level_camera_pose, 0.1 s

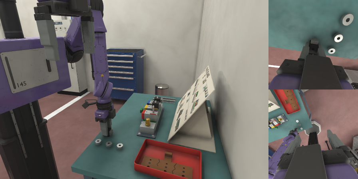R -138 43 369, 0 100 0, -47 0 -88, 94. L -138 446 645, 0 100 0, -30 0 -95, 29. Base. Camera 468, -1 35 94, 100 2 0
R465511342500600500453500412094 L465611411500600500470500405029 B500500500

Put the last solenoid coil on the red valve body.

L465608411500600500470500405023
